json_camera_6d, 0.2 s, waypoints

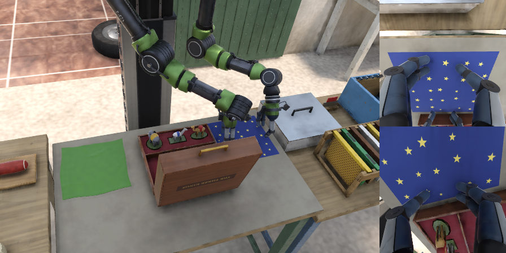R 147 41 1321, -9 70 71, 11 71 -69, 50, tips 0 -34 145, 12 33 146, -12 33 147. L 323 10 1372, -9 70 71, 22 71 -67, 49, tips 0 33 145, 12 -33 147, -12 -33 147. Base. Camera 985, 9 -70 -71
{"right": {"position": [0.147, 0.041, 1.321], "rotation": [0.990, -0.017, 0.140, 0.110, 0.713, -0.692], "gripper": 0.050, "thumb": [0.000, -0.034, 0.145], "index": [0.012, 0.033, 0.146], "middle": [-0.012, 0.033, 0.147]}, "left": {"position": [0.323, 0.010, 1.372], "rotation": [0.973, -0.093, 0.213, 0.216, 0.706, -0.675], "gripper": 0.049, "thumb": [0.000, 0.033, 0.145], "index": [0.012, -0.033, 0.147], "middle": [-0.012, -0.033, 0.147]}, "base": [0.000, 0.000, 0.000]}

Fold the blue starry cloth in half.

{"right": {"position": [0.146, 0.047, 1.328], "rotation": [0.992, -0.018, 0.127, 0.103, 0.708, -0.699], "gripper": 0.050, "thumb": [0.000, -0.034, 0.145], "index": [0.012, 0.033, 0.146], "middle": [-0.012, 0.033, 0.147]}, "left": {"position": [0.323, 0.018, 1.379], "rotation": [0.974, -0.090, 0.209, 0.210, 0.707, -0.676], "gripper": 0.049, "thumb": [0.000, 0.033, 0.145], "index": [0.012, -0.033, 0.147], "middle": [-0.012, -0.032, 0.147]}, "base": [0.000, 0.000, 0.000]}
